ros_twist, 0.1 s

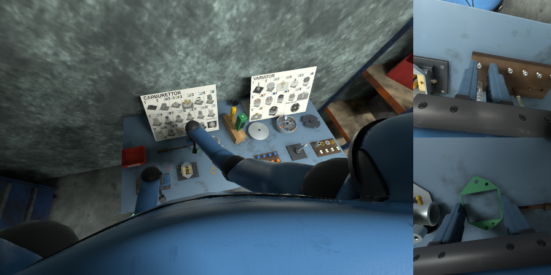R 506 -25 25, 1 0 -100, -7 100 0, 59. L 294 176 65, 0 0 -100, -1 100 0, 19. Base. Camera 93 -13 930, 45 -9 -89, -20 -98 0

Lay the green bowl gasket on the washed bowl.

right_twist: {linear: {x: 0.003, y: 0.001, z: 0.038}, angular: {x: 0.00, y: 0.00, z: 0.00}}
right_gripper: {position: 0.053}
left_twist: {linear: {x: 0.000, y: 0.000, z: 0.000}, angular: {x: 0.00, y: 0.00, z: 0.00}}
left_gripper: {position: 0.019}
cmd_vel: {linear: {x: 0.000, y: 0.000}, angular: {z: 0.00}}
